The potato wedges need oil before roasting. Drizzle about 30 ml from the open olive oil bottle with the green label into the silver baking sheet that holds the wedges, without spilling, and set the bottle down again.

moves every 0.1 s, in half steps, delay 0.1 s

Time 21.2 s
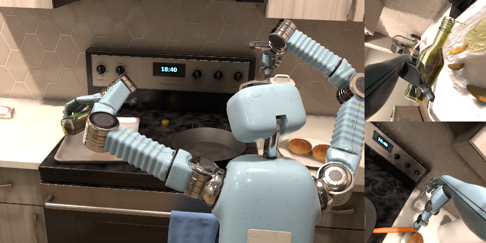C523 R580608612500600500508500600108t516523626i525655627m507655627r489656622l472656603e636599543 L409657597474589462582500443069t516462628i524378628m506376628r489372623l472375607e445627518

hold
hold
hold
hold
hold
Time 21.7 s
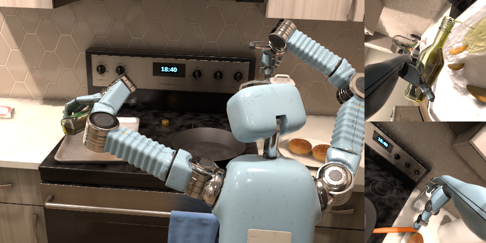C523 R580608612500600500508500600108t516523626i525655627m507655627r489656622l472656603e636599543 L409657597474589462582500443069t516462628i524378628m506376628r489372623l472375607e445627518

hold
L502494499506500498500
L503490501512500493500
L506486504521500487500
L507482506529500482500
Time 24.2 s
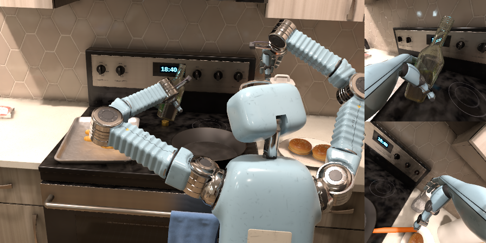C523 R580608612500600500508500600108t516523626i525655627m507655627r489656622l472656603e636599543 L497648634554577534552501415068t517461628i524378628m506375628r489372623l472374607e447625524

L598504540509516484500
L598504540509516486500
L598504540509518486500
L599502542509518484500
L599502542509516484500e546514561
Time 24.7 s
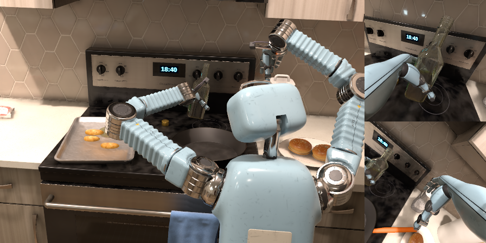C523 R580608612500600500508500600108t516523626i525655627m507655627r489656622l472656603e636599543 L526649646570565528537500407068t517461628i524378628m506375628r489372623l472374607e455627540

L599502542509516484500e547518559
L598502540509516486500e554524558
L596506541509514486500e557526557
L588514542507512486500
L575522543506510489500
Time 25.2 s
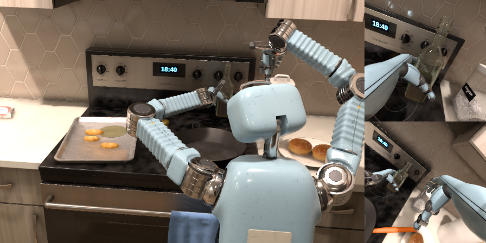C523 R580608612500600500508500600108t516523626i525655627m507655627r489656622l472656603e636600543 L554651658583552520522502402068t517461628i524378628m506375628r489372623l472374607e469633557

L559534539506506493500
L542542535505502496500
L526542528
L516536519
L506524510
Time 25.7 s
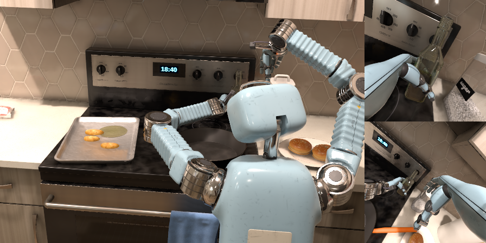C523 R580608612500600500508500600108t516523626i525655627m507655627r489656622l472656603e636600543 L568662667587547517517504402068t517461628i524378628m506375628r489372623l472374607e483644567

L500516504
L498506501
L498504501
L498504501
hold
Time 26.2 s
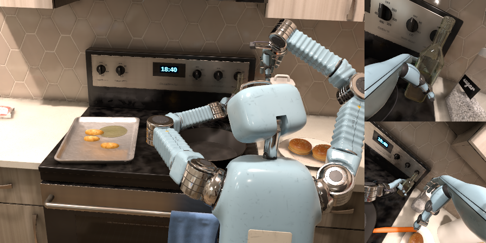C523 R580608612500600500508500600108t516523626i525655627m507655627r489656622l472656603e636600543 L569665669586547518518505402068t517461628i524378628m506375628r489372623l473374607e485648568

hold
L500504500498500501500t499489501i500509499m500504499r500501500l500497501
Lt499500501i500494502m500491501r500490501l499482501
Lt500508500i500474501m500481502r500483501l498472497
Lt500512499i500468499m500473499r500478499l499475494
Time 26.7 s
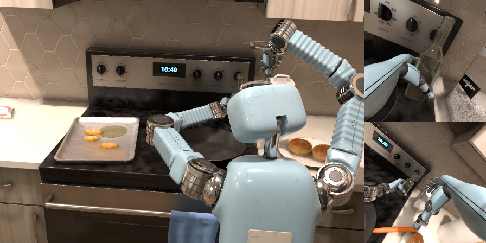C523 R580608612500600500508500600108t516523626i525655627m507655627r489656622l472656603e636600543 L569665669586547518518505402071t517460629i525374629m507371629r489367624l472362608e485647569

Lt500517497i500474497m500478498
Li500489498r500489498l502499500
Lt499506498i500498499l501501501
L499500498
hold
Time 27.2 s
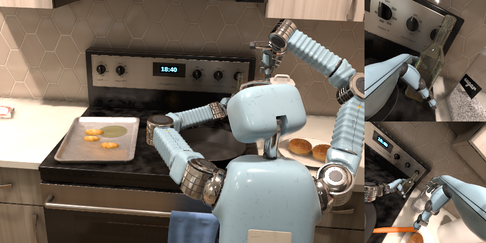C523 R580608612500600500508500600108t516523626i525655627m507655627r489656622l472656603e636600543 L569666669586547518518504402108t516477627i525345627m507345627r489345622l472345603e485648569

hold
Lt500501500
hold
hold
hold
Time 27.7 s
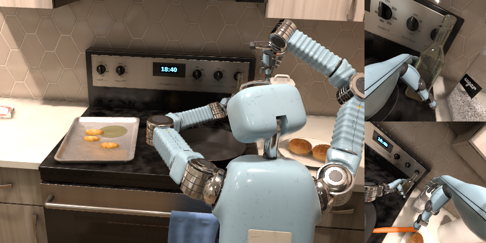C523 R580608612500600500508500600108t516523626i525655627m507655627r489656622l472656603e636600543 L569666669586547518518504402108t516477626i525345627m507345627r489345622l472345604e485648568

hold
L497498499
L492494497
L485490495e489484494
L476486494
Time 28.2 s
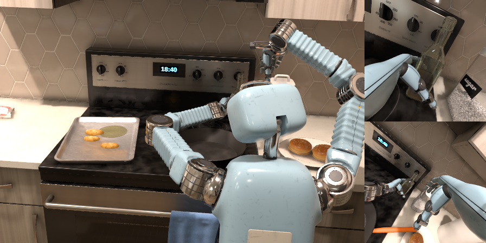C523 R580608612500600500508500600108t516523626i525655627m507655627r489656622l472656603e636600543 L568665668586547518518504402108t516477626i525345627m507345627r489345622l472345604e484647568

L469480493
L458474491
L448468489
L441460487
L436452487
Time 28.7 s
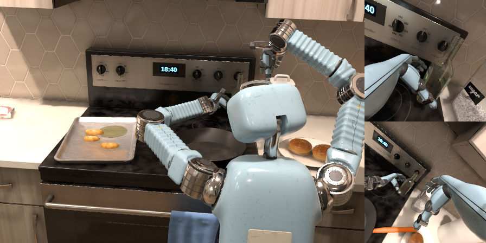C523 R580608612500600500508500600108t516523626i525655627m507655627r489656622l472656603e636600543 L556659666586547518518504402108t516477626i525345627m507345627r489345622l472345604e476641564

L438452486e468450468
L444454488
L455464490
L469478493
L483486496
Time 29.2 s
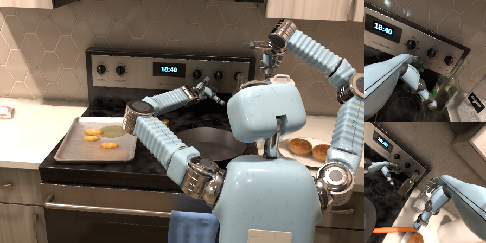C523 R580608612500600500508500600108t516523626i525655627m507655627r489656622l472656603e636600543 L541647663586547518518504402108t516477626i525345627m507345627r489345622l472345604e468630555

hold
hold
hold
hold
hold
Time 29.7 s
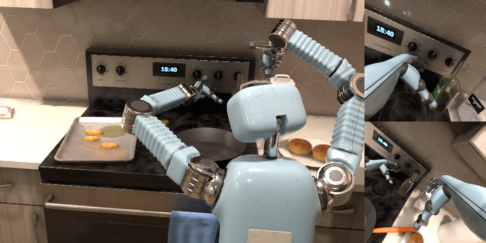C523 R580608612500600500508500600108t516523626i525655627m507655627r489656622l472656603e636600543 L540646663586547518518504402108t516477626i525345627m507345627r489345622l472345604e467629554

hold
hold
hold
hold
hold
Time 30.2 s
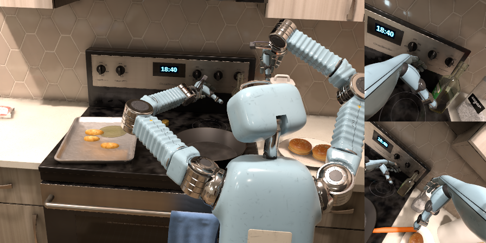C523 R580608612500600500508500600108t516523626i525655627m507655627r489656622l472656603e636600543 L540646663586547518518504402108t516477626i525345627m507345627r489345622l472345604e467629554

hold
hold
hold
hold
hold
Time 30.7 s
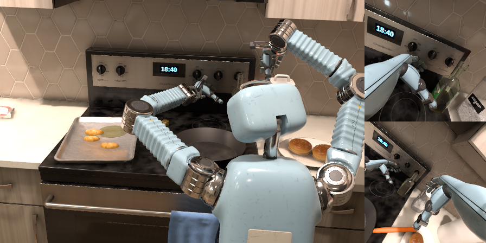C523 R580608612500600500508500600108t516523626i525655627m507655627r489656622l472656603e636600543 L540646663586547518518504402108t516477626i525345627m507345627r489345622l472345604e467629554

hold
hold
hold
hold
hold
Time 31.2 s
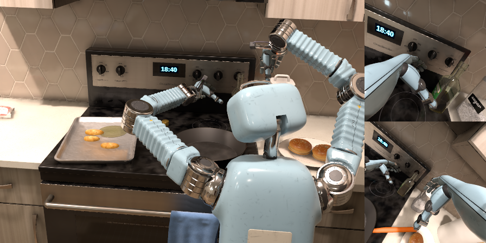C523 R580608612500600500508500600108t516523626i525655627m507655627r489656622l472656603e636600543 L540646663586547518518504402108t516477626i525345627m507345627r489345622l472345604e467629554

done
